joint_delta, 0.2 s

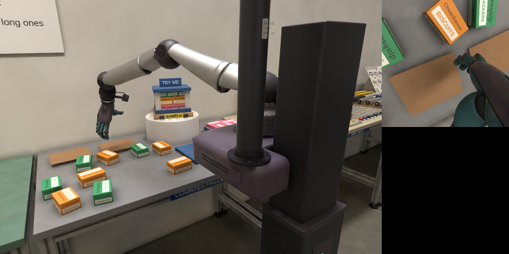R joints -19 72 16 35 -27 58 -89, 755 229 959, 56 -52 -65, -20 67 -71, 96, tips 3 -16 120, 21 130 107, 4 131 108, -13 131 104, -30 124 85. Torso joints 756. Base. Camera -392 490 1275, 82 -49 -29, -52 -86 -3

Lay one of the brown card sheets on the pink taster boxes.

R509497520511490513380500t500500500i500500500m500500500r500500501l500501499 B500500500
